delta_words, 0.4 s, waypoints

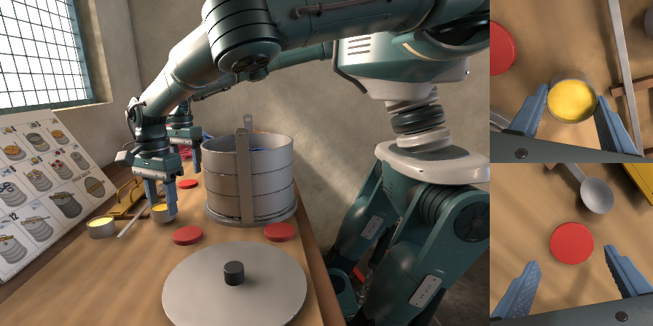R -186 234 802, 0 100 0, -83 0 55, 72. L -198 255 578, 0 100 0, -83 0 55, 50. Base. Camera 306, -2 28 96, 100 6 0

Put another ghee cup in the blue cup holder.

R right 0 tipaway 0 L right 31 up 144 away 48 tipaway 0 close 11
